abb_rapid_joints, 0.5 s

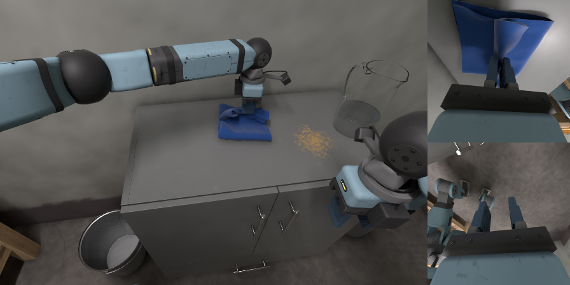R joints 73 34 -80 104 -103 94 -145, 559 -138 942, 0 0 -100, 56 -83 0, 36. L joints 72 16 -73 49 69 -87 -24, 790 189 872, -1 0 -100, -82 -57 1, 9. Torso joints 281. Camera 290 -48 1291, 55 41 -73, 60 -80 0
T_ROB_R: MoveAbsJ [73.2,33.9,-80.5,104.1,-103.4,93.5,-145.4], vmax, fine, tool0;
T_ROB_R: g_MoveTo 36.4;
T_ROB_L: MoveAbsJ [71.6,15.5,-73.1,48.7,69.5,-87.5,-24.0], vmax, fine, tool0;
T_ROB_L: g_MoveTo 8.9;
Set_torso [281.4];

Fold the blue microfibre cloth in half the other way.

T_ROB_L: MoveAbsJ [70.9,12.2,-72.8,38.6,68.5,-83.2,-29.8], vmax, fine, tool0;
T_ROB_L: g_MoveTo 7.2;
